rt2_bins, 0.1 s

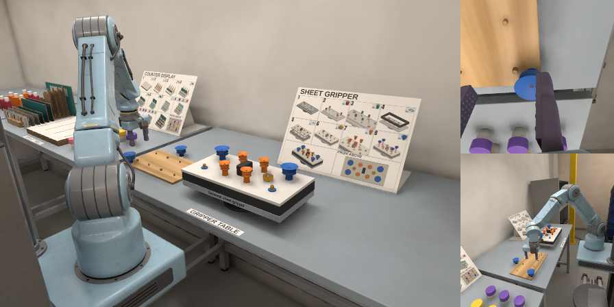R 415 419 959, 0 0 -100, -99 -15 0, 58. Base. Camera -243 -644 1370, 69 62 -37, 66 -75 -4

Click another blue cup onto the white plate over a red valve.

0 127 136 119 128 129 140 49 128 128 128
